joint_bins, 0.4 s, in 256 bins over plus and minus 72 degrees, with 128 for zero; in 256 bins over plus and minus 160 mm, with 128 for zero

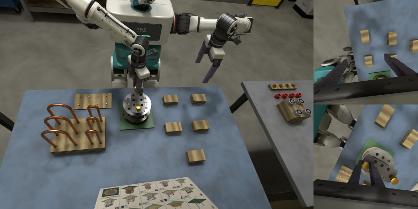R joints 137 10 -123 106 134 -63 137, 367 -22 187, 0 0 -100, 92 40 0, 26. L joints 130 69 -96 119 118 -109 -34, 329 308 281, 0 0 -100, 100 4 0, 128. Torso joints 326. Base. Camera 898 -77 872, -52 18 -84, 11 98 15

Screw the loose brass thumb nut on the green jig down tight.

130 127 126 128 130 129 141 71 128 128 128 128 128 128 128 255 128 128 128 128
